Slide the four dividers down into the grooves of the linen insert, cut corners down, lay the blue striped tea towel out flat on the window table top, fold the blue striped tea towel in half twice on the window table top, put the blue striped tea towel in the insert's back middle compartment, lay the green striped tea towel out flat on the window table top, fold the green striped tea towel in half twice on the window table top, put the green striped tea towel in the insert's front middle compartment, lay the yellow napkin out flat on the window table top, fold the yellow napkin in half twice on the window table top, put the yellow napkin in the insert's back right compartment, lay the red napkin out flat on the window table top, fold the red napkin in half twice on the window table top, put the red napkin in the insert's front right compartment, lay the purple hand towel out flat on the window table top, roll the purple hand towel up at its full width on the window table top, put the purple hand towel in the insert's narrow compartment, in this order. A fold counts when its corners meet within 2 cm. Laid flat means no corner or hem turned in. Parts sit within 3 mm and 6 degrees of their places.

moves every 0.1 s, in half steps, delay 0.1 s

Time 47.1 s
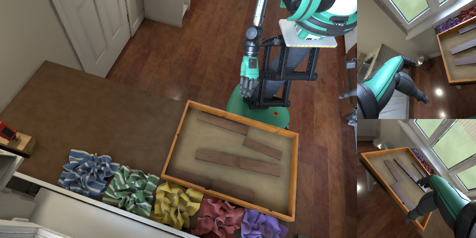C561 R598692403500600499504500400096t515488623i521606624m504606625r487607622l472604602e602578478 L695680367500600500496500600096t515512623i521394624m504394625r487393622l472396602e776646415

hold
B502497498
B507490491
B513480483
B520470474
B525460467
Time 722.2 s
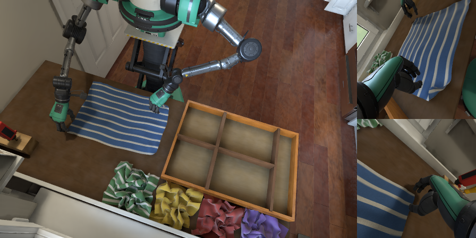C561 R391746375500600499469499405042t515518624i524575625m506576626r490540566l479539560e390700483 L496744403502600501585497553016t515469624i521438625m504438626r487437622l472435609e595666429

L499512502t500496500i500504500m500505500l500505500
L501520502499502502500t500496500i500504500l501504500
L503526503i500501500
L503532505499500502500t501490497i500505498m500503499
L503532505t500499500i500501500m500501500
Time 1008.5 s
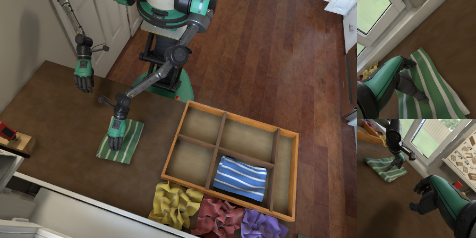C561 R414729417501594465503465406034t515522625i521572625m504572625r487572621l473574609e376665530 L447754362499600497532503595096t515512623i521396625m504393625r487393622l472396602e518693443

L500506500
hold
hold
hold
Re499512504
Re500524508 Le502504501
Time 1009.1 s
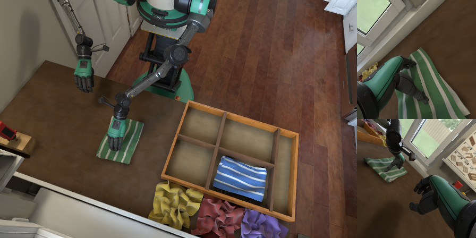C561 R414728417501594465503465406034t515522625i521572625m504572625r487572621l473574609e376665530 L447755362499600497532503595096t515513623i521396625m504394625r487393622l472396602e518692443

Re501532511 Lt500499500
Re501530511
Re502530509 Lm501500501
Re502532509 L502506501
Re504530509
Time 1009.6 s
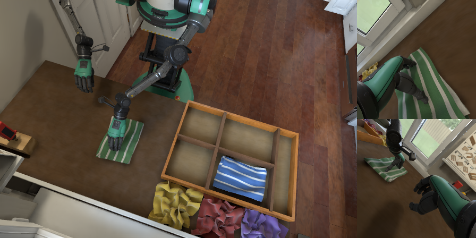C561 R414729418501594465503465406034t515522625i521572625m504572625r487572621l473574609e376672532 L447755362499600497532503595096t515512623i521396625m504393625r487393622l472396602e518693443

Re504532507 Lt500499500
Re504530507
Re507532506 Lt500500499
Re508534509 Lt500502499m500501500
Re509536507 Lt500504498
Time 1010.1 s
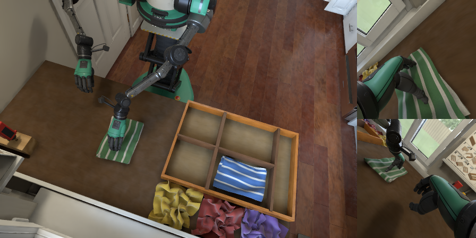C561 R414728417501594465503465406034t515522625i521572625m504572625r487572621l473574609e378682535 L447755362499600497532503595096t515512622i521396625m504394626r487393622l472396602e518692443

Re510540507
Re512542508
Re515544506
Re519552505
Re524558505
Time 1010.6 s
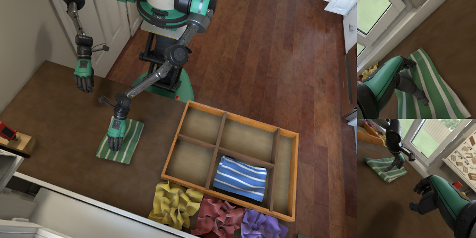C561 R414728418501594465503465406034t515522625i521572625m504572625r487572621l473574609e380690536 L447755362499600496532504595096t515515621i521396625m504394625r487393622l472396602e518693443

R501500498e530562504
Re537566502
Re546572500
Re552576498
Re560576492
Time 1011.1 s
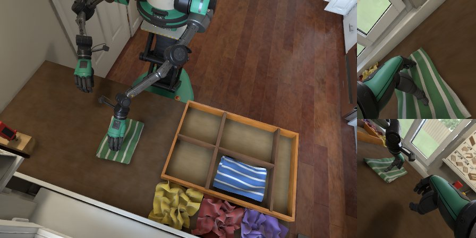C561 R414728417501594465503465406034t515522625i521572625m504572625r487572621l473574609e388707537 L447755362499600496532504595096t515515620i521396625m504394625r487393622l472396602e518693443

Re570574489 Lt500501500
Re564562487
R500500500
hold
hold
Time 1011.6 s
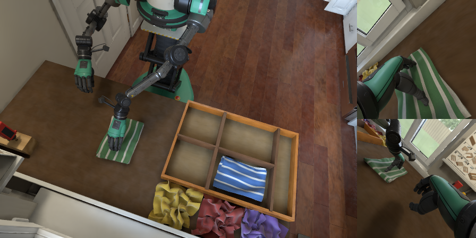C561 R414729418501594465503465406034t515522625i521572625m504572625r487572621l473574609e402722535 L447755362499600496532504595096t515516621i521396625m504394625r487393622l472396602e518693443

hold
hold
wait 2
L504506507502504501500
L506506514502510499500
L510506522502516499500m501501500
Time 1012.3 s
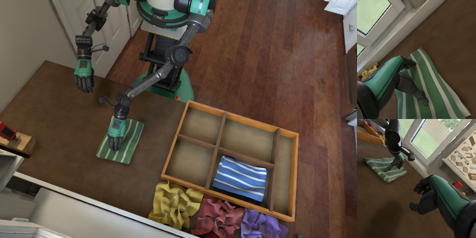C561 R414729417501594465503465406034t515522625i521572625m504572625r487572621l473574609e402722535 L447755363499600497534504594096t515516621i521396625m504392625r487393622l472396602e519694443

L513506529502522499500t499500500
L515506535502526499500m501503501
L516506538504528499500m501504501
L516506540504530499500i500498499
L516508540504530499500m500505501
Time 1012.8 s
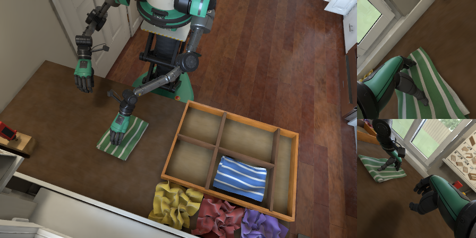C561 R414729417501594465503465406034t515522625i521572625m504572625r487572621l473574609e402722535 L450755370499600497552503585096t514516621i521396625m504391625r487393622l472396602e532702441

L516508540502530499500i500497499
L518508540502530499500m501506502
L518508540504532499500
L516508540504532499500t501500500
L516508540503530497500i500501500m501506501
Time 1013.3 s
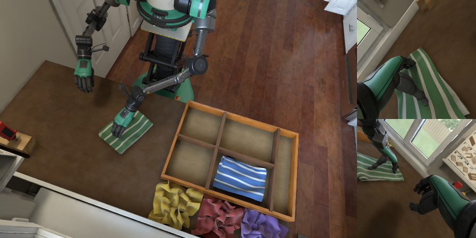C561 R414729418501594465503465406034t515522625i521572625m504572625r487572621l473574609e402722535 L454755380498600498573503568096t514516621i521393624m504392625r487393622l472396602e544707441

L515508542503530497500m501507501
L515508542505530497500
L515508542504530499500
L518508540502530499500
L518508540503532497500
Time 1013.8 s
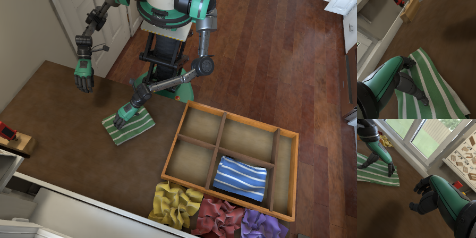C561 R414729417501594465503465406034t515522625i521572625m504572625r487572621l473574609e402722535 L457755390497600498588503547096t515516621i521394624m504394625r487393622l472396602e553709442

L516508540503532497500
L516508540503532497500
L515508542503530497500
L517508542503530497500
L517508542503530497500
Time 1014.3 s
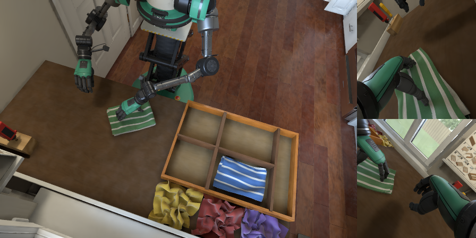C561 R414729417501594465503465406034t515522625i521572625m504572625r487572621l473574609e402722535 L460755399497600498597503522096t515516621i521394624m504395625r487393622l472396602e559710443

L518508540503532497500m501504501
L515508542503532497500
L515508542503532497500m502503501
L516508540503530497500
L516506540503530497500
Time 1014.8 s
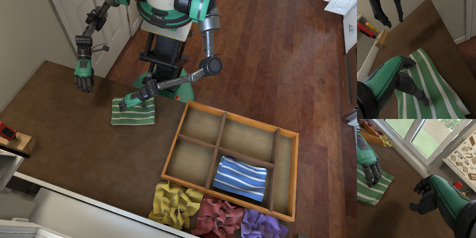C561 R414729417501594465503465406034t515522625i521572625m504572625r487572621l473574609e402722535 L464755409497600499600503496096t515516621i521394624m504395625r487393622l472396602e564710444

L517506542501532496500
L516508540501532496500m501502502
L515508535501526496500
L512508530503522497500m501502501
L510508524501516496500t500499501
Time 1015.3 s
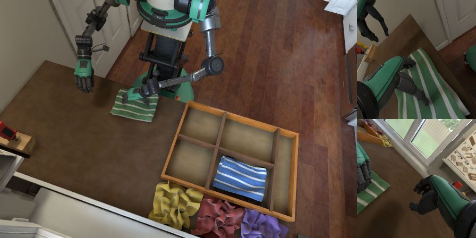C561 R414729417501594465503465406034t515522625i521572625m504572625r487572621l473574609e402722535 L467755418496600500596503472096t515516621i521394624m504393626r487393622l472396602e566710444

L508506517501512496500t500497502
Lt501496502
hold
L501508502501502496500t501496501
hold
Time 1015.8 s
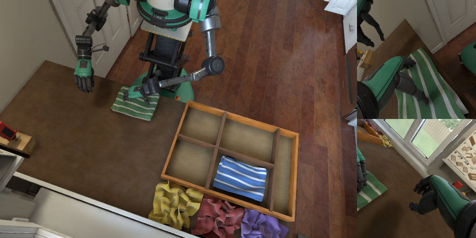C561 R414729417501594465503465406034t515522625i521572625m504572625r487572621l473574609e402722535 L468755420497600501594503466096t515514622i521394624m504394626r487393622l472396602e567710444

Lm501502500
Lt501498500
Lt501500499
Lt500503499
hold
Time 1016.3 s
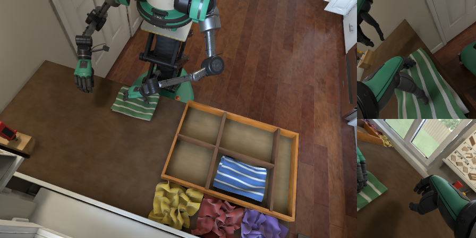C561 R414729417501594465503465406034t515522625i521572625m504572625r487572621l473574609e402722535 L468755421497600501594503466096t515513621i521394624m504394625r487393622l472396602e566710444

Lt500503499
Lm502501501
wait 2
Lt500499501
Lt500498502
L503506503t500498501
Lt500497501m501501501
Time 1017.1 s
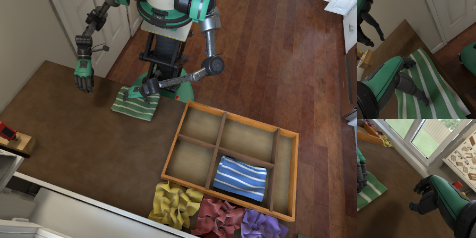C561 R414729417501594465503465406034t515522625i521572625m504572625r487572621l473574609e402722535 L468755420497600501594503466096t515516621i521394624m504394625r487393622l472396602e567710444

L504504509t500497500
L506504516t500499500
L510506524t500501499m500502500
L513506529501502498500
L513504529
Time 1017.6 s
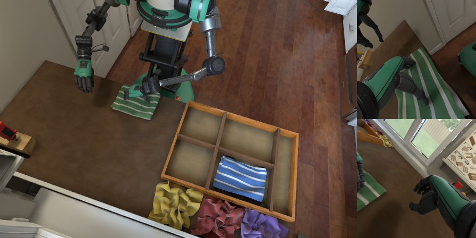C561 R414729417501594465503465406034t515522625i521572625m504572625r487572621l473574609e402722535 L469755423497600501594503465096t514515621i521394624m504393625r487393622l472396602e568711445

L513504529
L511504528501502498500m501502501
L511504528t501498502
L508504523t501498501
L508504517t501500500
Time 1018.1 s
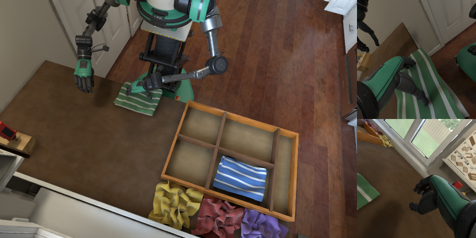C561 R414729417501594465503465406034t515522625i521572625m504572625r487572621l473574609e402722535 L472755430497600501593504465096t514515621i521394624m504394625r487393622l472396602e573712447

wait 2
Lm501502500
hold
L500496500500500500500
L499482502500498500500
L499470502501496498500t501500501m501502501
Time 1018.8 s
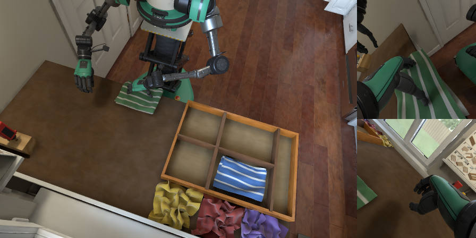C561 R414729417501594465503465406034t515522625i521572625m504572625r487572621l473574609e402722535 L472755432496600501593504465096t515516620i521394624m504394625r487393622l472396602e574712448

L499462502501496498500t500498502m500499500
L500466500500496500500t500497502
L499480502
L500492500m499499500
hold
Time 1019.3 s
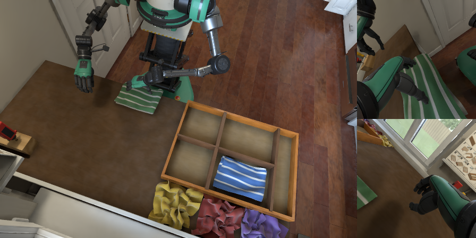C561 R414729417501594465503465406034t515522625i521572625m504572625r487572621l473574609e402722535 L472747432497600501595504468096t515513623i521394624m505394625r487393622l472396602e574710446

hold
hold
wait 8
R505502504498500501500t500496500i500504500m500504500r500504500l500504500 L504498501499496504500t500492502i500510502m500504500r500504500l500503502
R510504509496500501500t500490500i500509500m500510500r500510500l500509500 L508498500498492508500t500487502i500515502m500510500r500510500l500507504
R517506513492498500500t500488500i500511500m500512500r500512500l500510500 L515496500498488514500t500486501i500515501m500512500r500511500l500509504
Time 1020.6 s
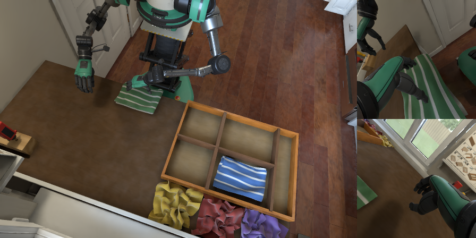C561 R415729418500593464503464407039t515520625i521574625m504574625r487575621l473576609e402722536 L472747432495600501595505469095t515508624i521401625m504396625r487396622l472397603e575710447

R520506516488498499500i500508500 L517494499499484518500i500511500m500512500r500511500l501509504
R524508519486498498500 L517494499498480520500i500503500m500512500r500511500l500508503
R528510520486496498500l500502500 L519494499498476522500i500504500m500505500r500504500l500508502
R529512523486496498500 L521494498499476525500t500498498m500505500r500504500
R526512524485498500500l500502500 L521494498499476525500t500501500i500501500m500502500r500504500
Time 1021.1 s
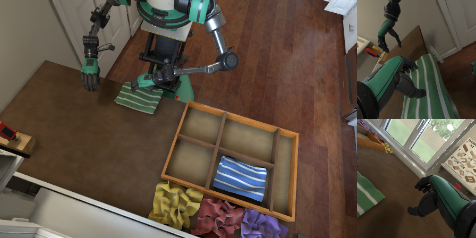C561 R421731422503588453505453412059t515510625i521584625m504585625r487585621l473586609e407725546 L477745431476597497596524488066t515495625i521415626m504413625r487411622l472413609e590711456

R526512524484498499500 L519494497497476524500t500490500i500505499m500506499
R527514522484498498500 L519494499497476524500t500496500i500501500m500501500
R529512521484496498500 L521494500497476524500t500492500i500504500m500502500
R529512521485496500500 L521494500499476525500t500501499i500498500m500499500
R529512521485498500500 L519494497499476525500t500502500m500499500
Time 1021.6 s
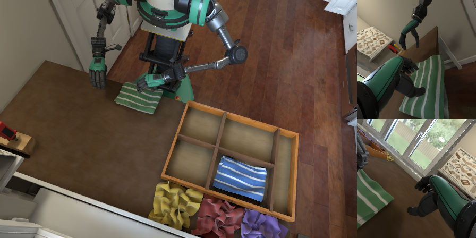C561 R428734427505581442506442419060t515510625i521584625m504585625r487585621l473587609e413726556 L481743430459590488590542506055t515488625i521419625m504417625r487415622l472413609e600709464

R529514523486498498500 L519494497497476524500
R527514522484496498500 L519494499497476524500
R528512520484496498500 L518494501497476526500
R527514522486498498500 L519496499497476524500
R528514525485498500500 L521498500497478524500
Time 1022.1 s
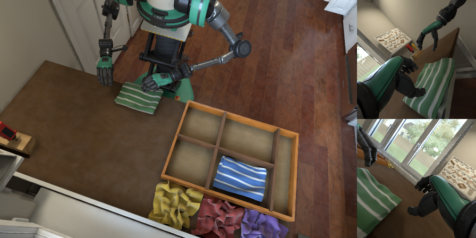C561 R435737432507573432507431428060t515510625i521584625m504585625r487585621l473587609e419726565 L485741429443579476575562523060t515491625i521416625m504416625r487415622l472413609e607710477

R529518529482498499500 L523502507495478524500
R531522536480498498500 L525508515493478523500
R533526545478498496500 L526516526490480522500
R535526552478500498500 L527522530488482521500
R536528556478500498500 L526524532486484521500
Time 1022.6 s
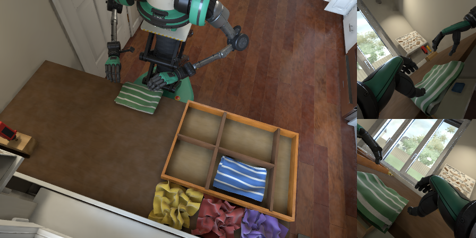C561 R444742443509558419507418443060t515510625i521584625m504585625r487585621l473587609e426721578 L492743433433562459554579531060t515491625i521416625m504416625r487415622l472413609e609714500

R536530556478500498500 L526524532486484521500
R537532554476498495500 L525526530486486521500
R533536551474498497500 L521530527486486521500
R528544535474500497500 L515538519483486522500
R520550518472500496500 L509546511483486522500
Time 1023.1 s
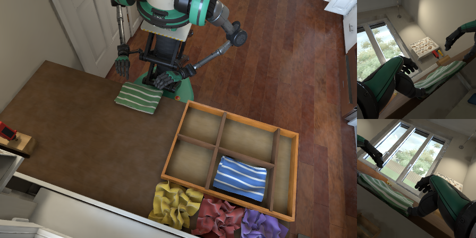C561 R453750456510538408505408462060t515510625i521584625m504585625r487585621l473587609e431719583 L498750440429542443533591525060t515491625i521416625m504416625r487415622l472413609e607716508

R513548506474500497500 L503546503484488520500
R506542500478498498500 L500540500485490517500
R505530497484498498500 L498530499488492513500
R502520499490500497500 L498520499493496509500
R502510501496500499500 L500510500497498503500
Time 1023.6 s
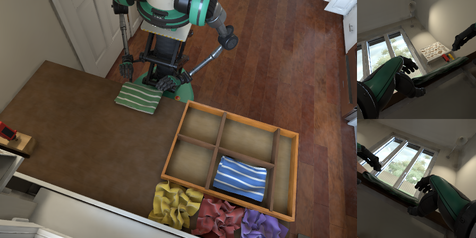C561 R455758456511521403503402479060t515510625i521584625m504585625r487585621l473587609e433725576 L498758440430525433519597516060t515491625i521416625m504416625r487415622l472413609e598723509

R500504500
hold
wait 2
R499500496 L497500497
R500500492 L493498496
R502500486 L490498493
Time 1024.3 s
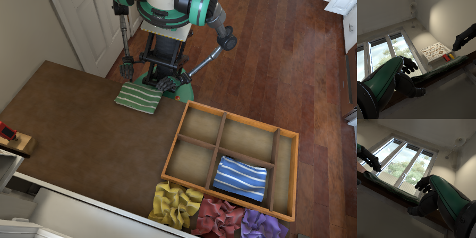C561 R455759456511521403502402479060t515510625i521584625m504585625r487585621l473587609e433726574 L498759440430524433518597516060t515491625i521416625m504416625r487415622l472413609e597725509

R501500484 L488496492
R502500480 L486496492
R500500477 L484496491
R501498475 L484496489
R500496477 L484496489502500501500
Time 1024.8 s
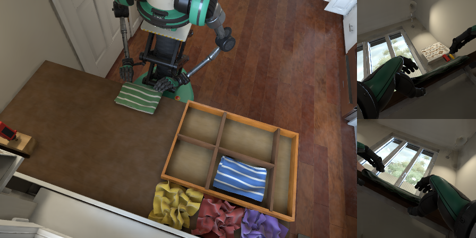C561 R455759451511521403502402480060t515510625i521584625m504585625r487585621l473587609e434728571 L495758438430524433518597516060t515491625i521416625m504416625r487415622l472413609e595726508

R503494482 L486492490
R504492487 L488486490
R502486492 L493480494
R501482498 L497476497
R499480502 L500476500
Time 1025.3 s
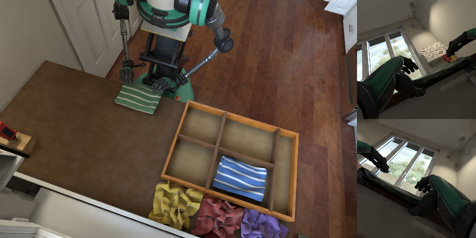C561 R456758447512521403502402479060t515510625i521584625m504585625r487585621l473587609e434730569 L492755435430524433518597516060t515491625i521416625m504416625r487415622l472413609e593727507

R499480502 L500476500
R501478502 L500476500
R502478501 L500476500
R500480500 L500480500
R500482500 L501486498
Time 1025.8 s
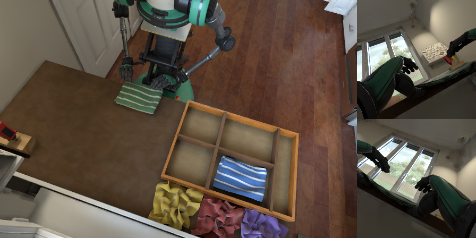C561 R456752447511521403502402479060t515510625i521584625m504585625r487585621l473587609e434728571 L492749435430524433518597517060t515491625i521416625m504416625r487415622l472413609e595726509

R500488500 L501492498
R498490499
Lt499499500
hold
hold
